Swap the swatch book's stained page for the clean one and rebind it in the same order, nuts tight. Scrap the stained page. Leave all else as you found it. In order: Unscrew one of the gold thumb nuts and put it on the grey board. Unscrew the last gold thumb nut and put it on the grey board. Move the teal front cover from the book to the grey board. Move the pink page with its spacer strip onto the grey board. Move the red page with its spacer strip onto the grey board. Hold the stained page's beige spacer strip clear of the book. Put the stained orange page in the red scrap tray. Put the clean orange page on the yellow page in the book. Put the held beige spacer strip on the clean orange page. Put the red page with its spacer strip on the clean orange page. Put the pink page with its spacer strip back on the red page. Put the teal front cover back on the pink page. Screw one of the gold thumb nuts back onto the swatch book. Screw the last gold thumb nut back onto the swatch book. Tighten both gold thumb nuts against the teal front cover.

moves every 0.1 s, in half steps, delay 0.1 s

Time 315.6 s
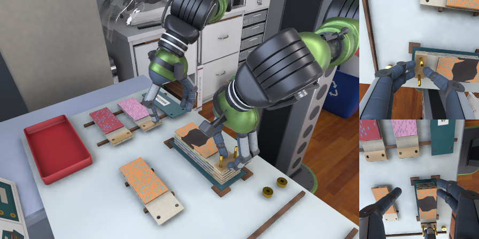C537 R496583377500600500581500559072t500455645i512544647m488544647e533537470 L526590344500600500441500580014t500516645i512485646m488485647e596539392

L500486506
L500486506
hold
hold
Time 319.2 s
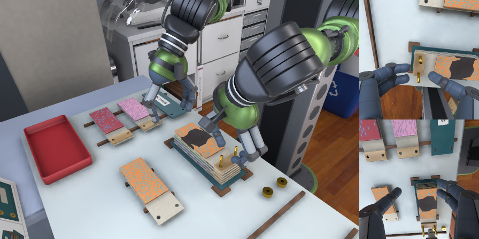C537 R496583377500600500581500559072t500455645i512544647m488544647e533537470 L526588344500600500441500580034t500526630i512475630m488475630e596539393

hold
L501500501
L500502500
L500506500499500499500
L500510500
L501512501
L501512501497500500500
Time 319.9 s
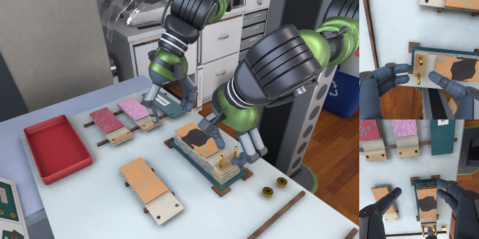C537 R496583377500600500581500559072t500455645i512544647m488544647e533537470 L526589344501600500441501580034t500526630i512475630m488475630e596539392

L501512501
L499512501
L499512501499500499500
L500512500
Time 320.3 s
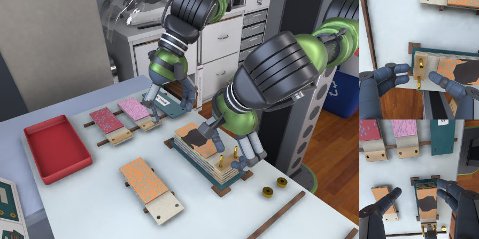C537 R496583377500600500581500559072t500455645i512544647m488544647e533537470 L526592344501600499441502580034t500526630i512475630m488475630e596539393

L501512501
L501512501
L500512503
L500510503
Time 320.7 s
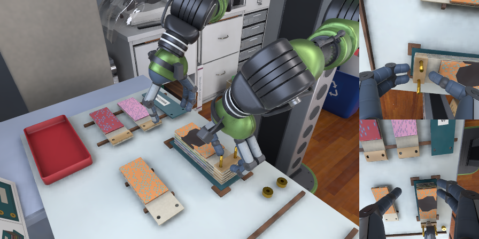C537 R496583377501600500581500559072t500455645i512544647m488544647e533537470 L526594344502600498441502580034t500526630i512475630m488475630e596539392

hold
L501498501
hold
hold
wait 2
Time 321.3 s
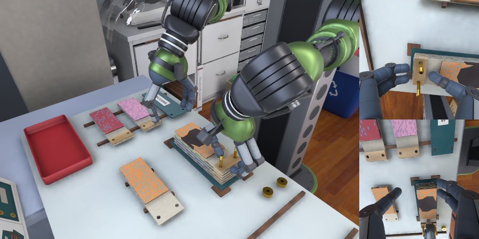C537 R496583377500600500581500559072t500455645i512544647m488544647e533537470 L526595344502600498441502580034t500526629i512475630m488475630e596539392

Lt500501500
Lt500496500i500504500m500504500
Lt500495500i500505500m500505500
hold
Lt500495500i500505500m500505500
Lt500495500i500505500m500505500
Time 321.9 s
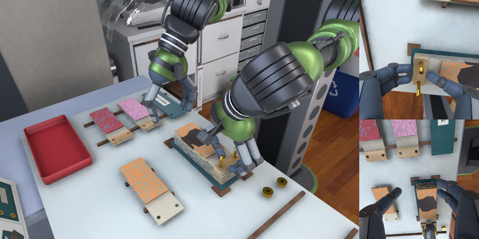C537 R496583377501600500581500559072t500455645i512544647m488544647e533537470 L526595344502600498441502580025t500521629i512479630m488479630e596539393

Lt500495500i500505500
Lt500501500i500505500m500505500
Lt500501500i500505500m500505500
Lt500498499i500500499m500500499
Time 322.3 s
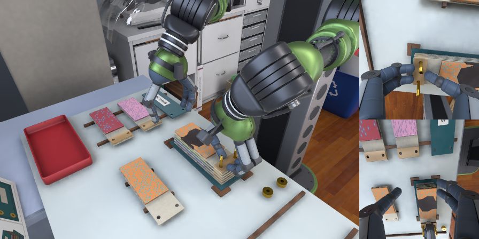C537 R496583377501600500581500559072t500455645i512544647m488544647e533537470 L525595344502600498441502580017t500519630i512484631m488484631e596539393

Lt500495498i500500499m500500499
Lt500494498
Li500502499m500501499
Lm500502499
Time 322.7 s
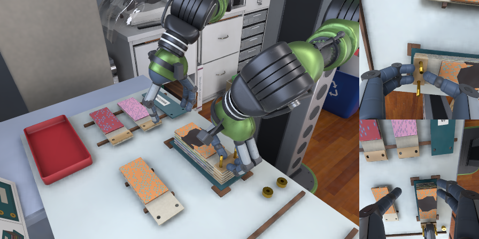C537 R496583377500600500581500559072t500455645i512544647m488544647e533537470 L525595344501600498441502580014t500515628i512484630m488484630e596539393

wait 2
L501498501
L501496501
L501492501
L501490501
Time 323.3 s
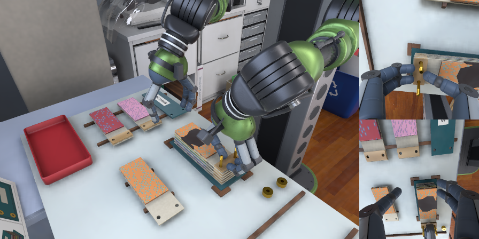C537 R496583377501600500581500559072t500455645i512544647m488544647e533537470 L526595344502600498441502580014t500516629i512484630m488484630e596539393

L501490501
L501490501
L501490501
hold
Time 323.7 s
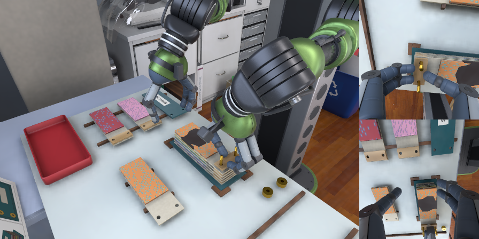C537 R496583377500600500581500559072t500455645i512544647m488544647e533537470 L526593344502600498441502580014t500516629i512484630m488484630e596539393

hold
Lm500502500
hold
hold
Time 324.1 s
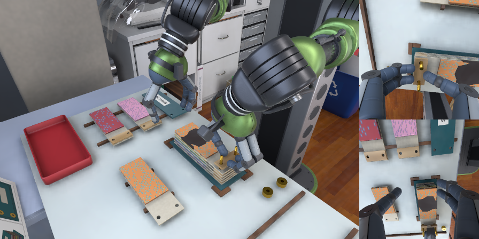C537 R496583377501600500581500559072t500455645i512544647m488544647e533537470 L526593344502600498441502581014t500516629i512484630m488484630e596539393

Lt500497498
hold
hold
hold
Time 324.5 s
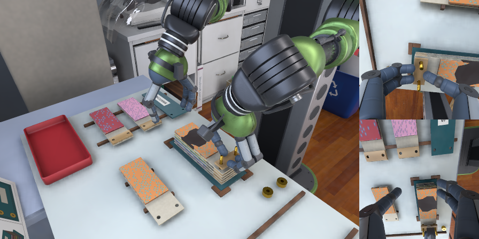C537 R496583377501600500581500559072t500455645i512544647m488544647e533537470 L526593344502600498441502581014t500516629i512484630m488484631e596539393

hold
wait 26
Li500501500
hold
hold
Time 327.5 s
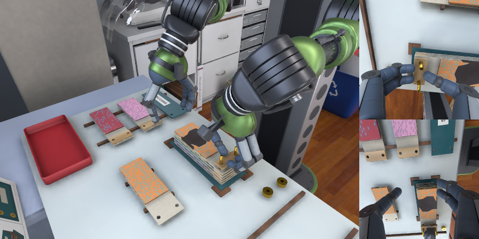C537 R496583377501600500581500559072t500455645i512544647m488544647e533537470 L526593344502600498441502581014t500516628i512484630m488484631e596539393

hold
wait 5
Li500502500m500503498
hold
hold
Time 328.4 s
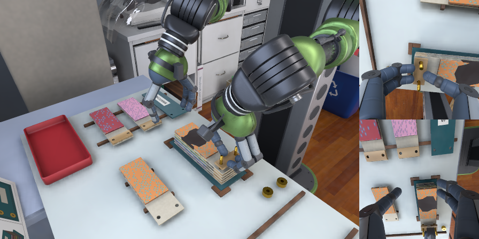C537 R496583377501600500581500559072t500455645i512544647m488544647e533537470 L526593344502600498441502581014t500516628i512484631m488484631e596539393

hold
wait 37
L500496503
L500492503
L501488501t500497499i500502498
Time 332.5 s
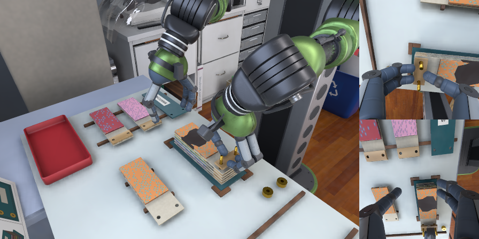C537 R496583377500600500581500559072t500455645i512544647m488544647e533537470 L526592344502600498441502580014t500516628i512485631m488484630e596539393

L501486501
L501486501
L501486501
L501486501
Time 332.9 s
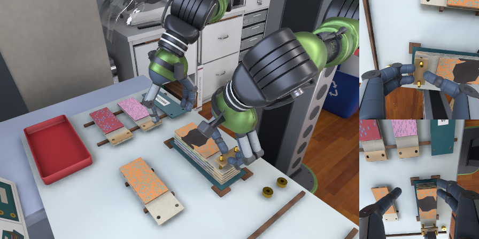C537 R496583377500600500581500559072t500455645i512544647m488544647e533537470 L526590344502600498441502580014t500516629i512485630m488485630e596539393

L501484501
L500484503
L500484503
L500486503
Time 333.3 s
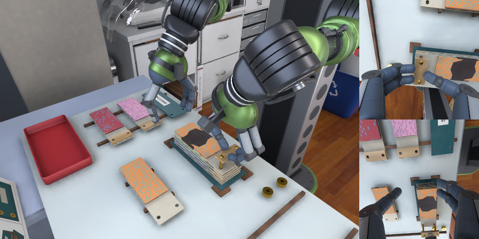C537 R496583377501600500581500559072t500455645i512544647m488544647e533537470 L526588344502600498441502580014t500516629i512485630m488485630e596539392

L500486500
L500484500
L500484500
L500486503i500502500m500502500
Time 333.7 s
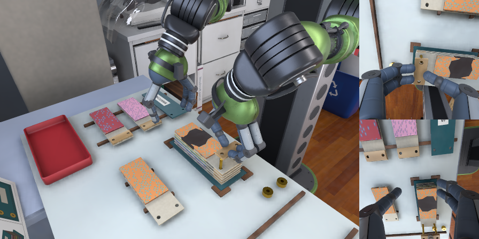C537 R496583377500600500581500559072t500455645i512544647m488544647e533537470 L526585344501600498441502580014t500516629i512485630m488485630e595538392

L500488503
hold
hold
hold
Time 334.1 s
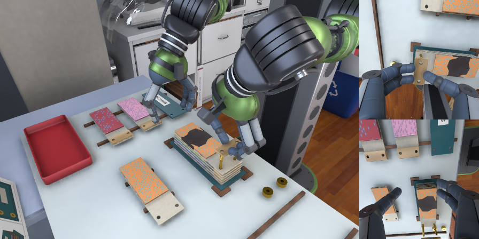C537 R496583377500600500581500559072t500455645i512544647m488544647e533537470 L525584344502600498441502580014t500516629i512485631m488484631e595538392

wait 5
R506498497 L501498496
R510500493 L502498490
R516500488 L503498483
R520500483 L503498477
R526500478 L505498470
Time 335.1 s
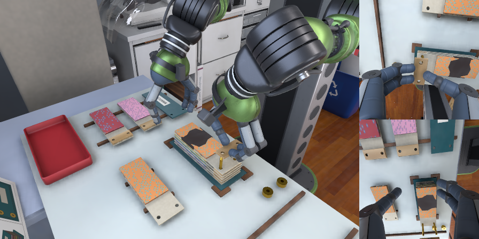C537 R497583376500600500581500559072t500455645i512544647m488544647e533537469 L526584342501600498441502580014t500516629i512485631m488484631e594538391

R529500475 L505498465
R532500472 L506498461
R534498469 L505500459
R534498469 L505500459
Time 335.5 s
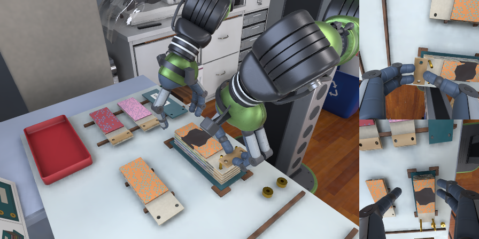C537 R502583371500600500581500559072t500455645i512544647m488544647e533536466 L526583336501600498441502580014t500516629i512485631m488484631e592538388

R536500468 L505498459
R534500469 L505498459
R534500469 L505498459
R532504472 L505498459
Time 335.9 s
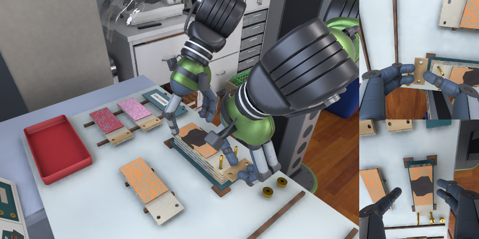C537 R508584365500600500581500559072t500455645i512544647m488544647e534535461 L527584328501600498441502581014t500516629i512485631m488484631e590537383

R529510475 L505498462
R519518485 L503498466
R510522493 L503498472
R504522501 L503498477
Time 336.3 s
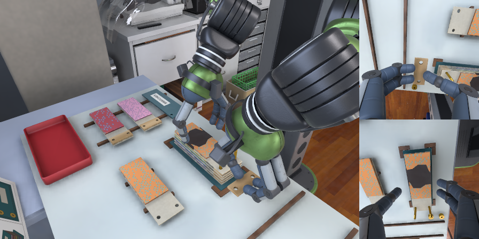C537 R513585360500600500581500559072t500455645i512544647m488544647e535533457 L528584321501600498441502580014t500516629i512485631m488484631e587535378

R503518503 L502498484
R500510503
R500504503 L500498497
hold
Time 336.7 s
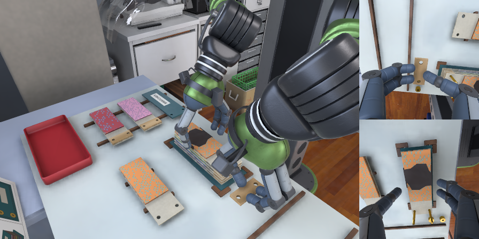C537 R514589360500600500581500559072t500455645i512544647m488544647e535533457 L528584317502600498441502580014t500516629i512485631m488484631e586534375

hold
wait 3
L501496504
L500496506
hold
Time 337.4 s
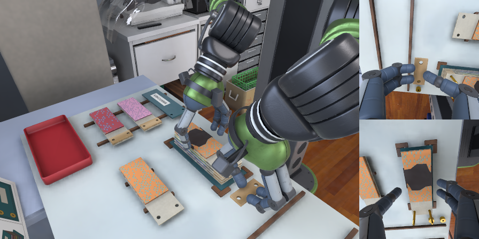C537 R513589360500600500581500559072t500455645i512544647m488544647e535533457 L528584317502600498441502580014t500516629i512485631m488484631e586534375

hold
hold
R500504503
R501510501
R501514501
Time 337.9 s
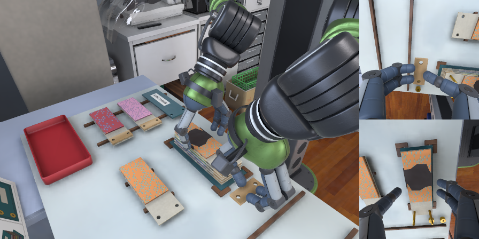C537 R513590360500600500581500559072t500455645i512544647m488544647e535533457 L528584317502600498441502580014t500516629i512485631m488484631e586534376

R501516501
R500516503
R501514504
hold
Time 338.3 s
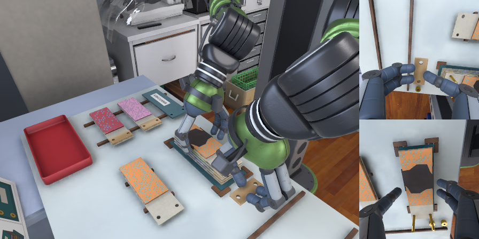C537 R514593360501600500581500559072t500455645i512544647m488544647e535533457 L528584317502600498441502580014t500516629i512485631m488484631e586534376

hold
hold
Rt500504500i500496500m500496500
Rt500507500i500494500m500494500
Rt500504500i500497500m500497500
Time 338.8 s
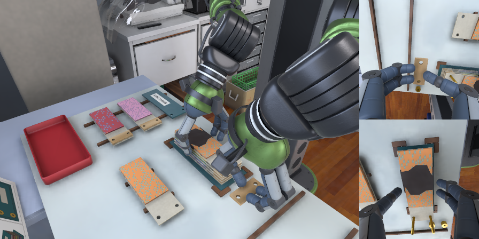C537 R514593360500600500581500559068t500457645i512542647m488542647e535533457 L528584317502600498441502580014t500516629i512485631m488484631e586534376

Rt500503500i500497500m500497500
Rt500505500i500495500m500495500
hold
Rt500505500i500495500m500495500
Rt500502500i500498500m500498500
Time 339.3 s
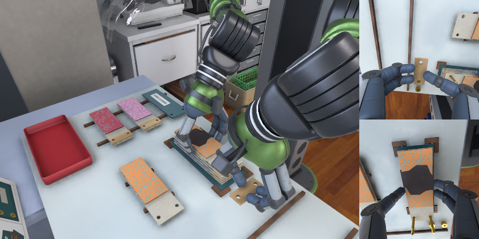C537 R514593360500600500581500559056t500463645i512537647m488536647e535533457 L528584317502600498441502580014t500516629i512485631m488484631e586534376

Rt500505499i500496499m500496499
Rt500506499m500495499
Rt500507499i500495499m500494499
Rt500507499
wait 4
R500496503
R500492503
R501488501
R501484501
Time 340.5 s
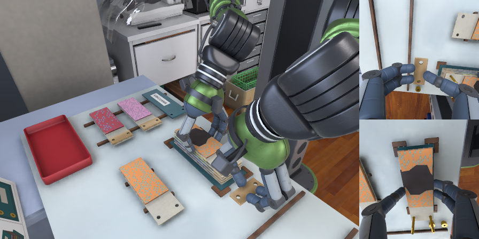C537 R514593360500600500581500559054t500465645i512535646m488535647e535533457 L528584317502600498441502580014t500516629i512485631m488484631e586534376

R501484501
R500484503
R500486503
R500484503
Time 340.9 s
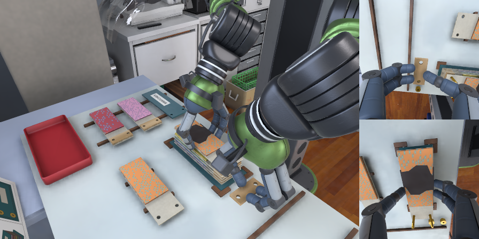C537 R514590360500600500581500559054t500465645i512535646m488535647e535533457 L528584317502600498441502580014t500516629i512485631m488484631e586534376

R500484503501498501500
R500484503
R500484503
R501484501
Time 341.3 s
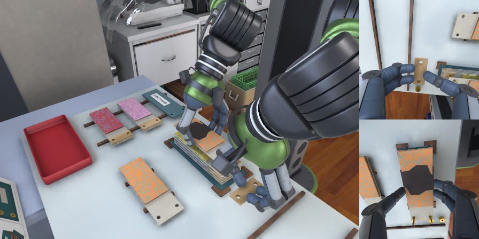C537 R514588360500600500580500559054t500465645i512535646m488535647e536533457 L528584317502600498441502580014t500516629i512485631m488484631e586534376

R501484501
R501486501
R500486503
R500484503
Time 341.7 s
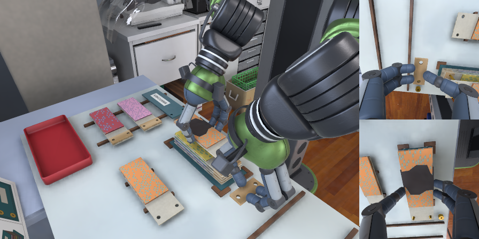C537 R514585360500600500580500560054t500465645i512535646m488535647e536533457 L528584317502600498441502580014t500516629i512485631m488484631e586534376

R500484503
R500484503
R501484501
R501486501
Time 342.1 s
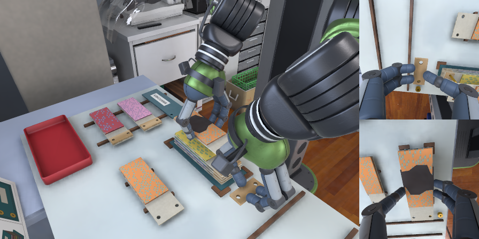C537 R514583360500600500580500560054t500465645i512535646m488535647e536533457 L528584317502600498441502580014t500516629i512485631m488484631e586534376

hold
R500496503
hold
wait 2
R491498506
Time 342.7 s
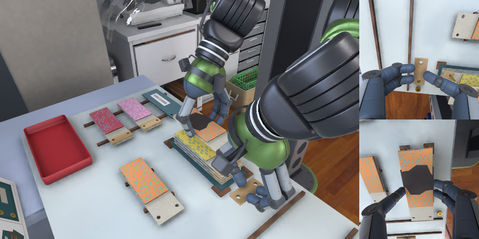C537 R514581360500600500580500560054t500465645i512535646m488535647e536533457 L528584317502600498441502580014t500516629i512485631m488484631e586534376

R481498510
R469500514
R460500516
R450498520
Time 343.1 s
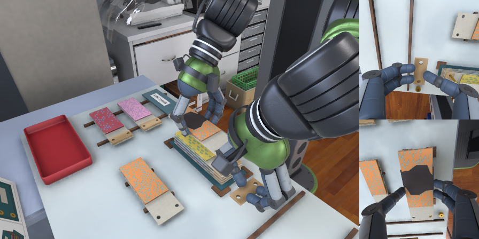C537 R510582362500600500580500560054t500465645i512535646m488535647e535533457 L528584317502600498441502580014t500516629i512485631m488484631e586534376

R443498524
R434498527
R429498530499502501500
R419498531
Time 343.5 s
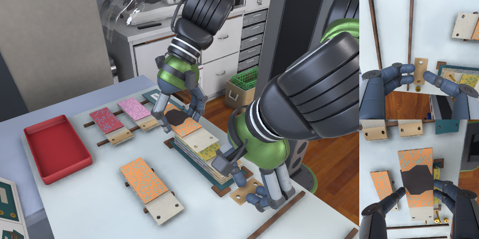C537 R499582365500600500580500560054t500465645i512535646m488535647e532534460 L528584317502600498441502580014t500516629i512485631m488484631e586534376

R412498532
R406498529
R403498527
R403498521
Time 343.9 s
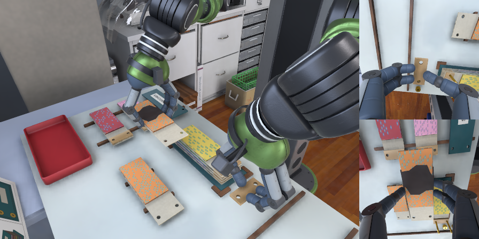C537 R483581370500600500581500559054t500465645i512535646m488535647e529534461 L528584317501600498441502580014t500516629i512485631m488484631e586534376

R401500515
R401500510
R401502507
R401500504
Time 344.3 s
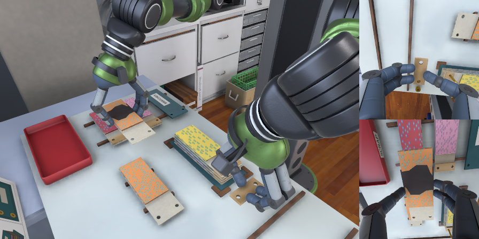C537 R466582372500600500581500559054t500465645i512535646m488535647e522533459 L528584317502600498441502580014t500516629i512485631m488484631e586534376

R401498504
R401498504
R401500504
R402500503
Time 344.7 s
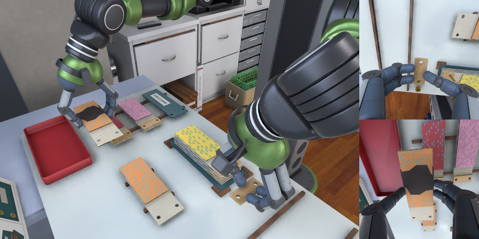C537 R448582372500600500581500559054t500465645i512535646m488535647e514529454 L528584317502600498441502580014t500516629i512485631m488484631e586534376

R402500503
R408500503
R415502504
R429510504497500500500
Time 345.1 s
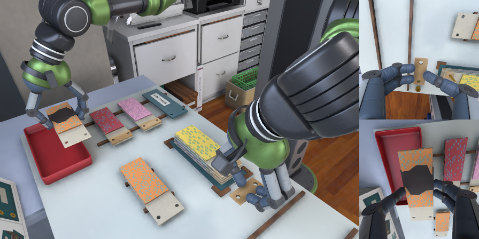C537 R430583372500600500581500559053t500465645i512535646m488535647e503522448 L528584317502600498441502580014t500516629i512485631m488484631e586534376

R443520505
R466532505
R484538504
R496538501
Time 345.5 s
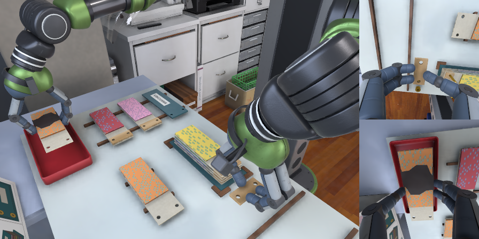C537 R421587372501600499581500559053t500465645i512535646m488535647e495515445 L528584317502600498441502580014t500516629i512485631m488484631e586534376

R500532503
R501518501
hold
hold
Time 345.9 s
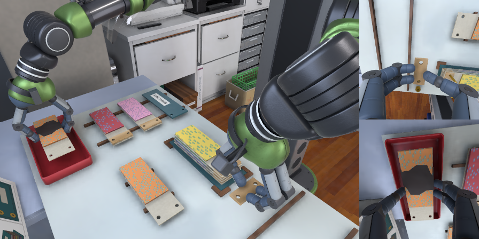C537 R421593372500600499581500559053t500465645i512535646m488535647e493513443 L528584317502600498441502580014t500516629i512485631m488484631e586535376

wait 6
R501500501
R501504501
R501508501
R501510501
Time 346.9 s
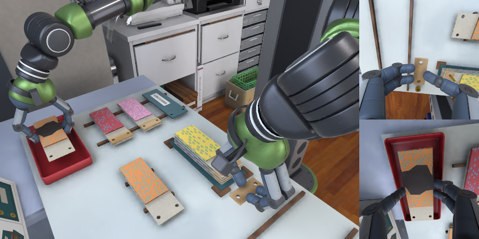C537 R421593372500600499581501559053t500465645i512535646m488535647e493513443 L528583317502600498441502580014t500516629i512485631m488484631e586534376

R501512501
R501510501
R503512503
R501510501
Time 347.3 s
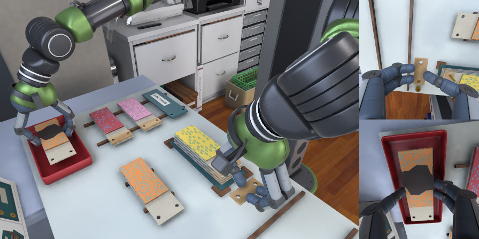C537 R421596372500600499581500559053t500465645i512535646m488535647e492512442 L528584317502600498441502580014t500516629i512485631m488484631e586534376

R503510500
R503510500 Li500503498
R503512503
R503508503
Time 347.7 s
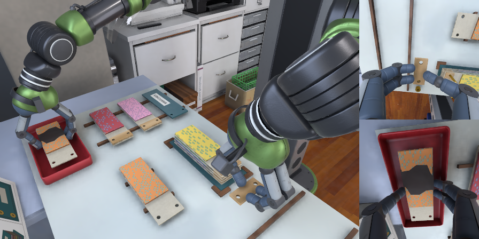C537 R421598372500600499581500559053t500465645i512535646m488535647e491510441 L528583317502600498441502580014t500516629i512485631m488485631e586534376

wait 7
Rt500503500i500497500m500497500
Rt500501500i500499500m500499500
Rt500498500i500502500m500502500
Rt500497500i500503500m500503500
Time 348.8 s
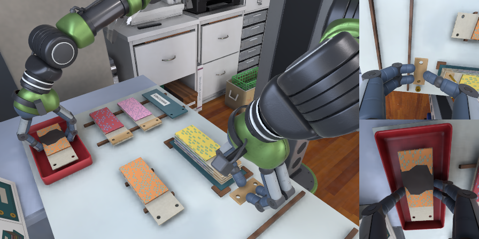C537 R421599372500600499581500559054t500464645i512536646m488536647e491510440 L528584317502600498441502580014t500516629i512485631m488485631e586535376

Rt500497500i500504500m500504500
hold
Ri500503500
Rt500499500m500502500
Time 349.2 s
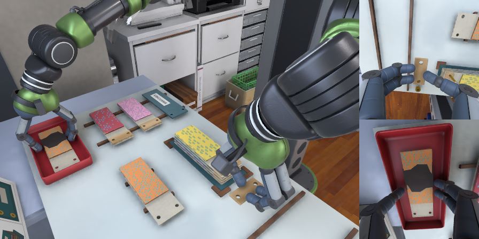C537 R421599372500600499581500559061t500461645i512539646m488539647e491510440 L528584317502600498441502580014t500516629i512485631m488485631e586534376

Ri500503500m500502500
Rm500502500
Rm500502500
Rm500502500
hold
Ri500503500m500502500
hold
hold
Rm500502500
Rt500499500
hold
hold
hold
Ri500503500
hold
hold
hold
Rt500498499
hold
Rm500502500
Rt500498500
hold
Rt500498501
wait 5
Ri500503500
hold
hold
hold
hold
R503484506
R501470504
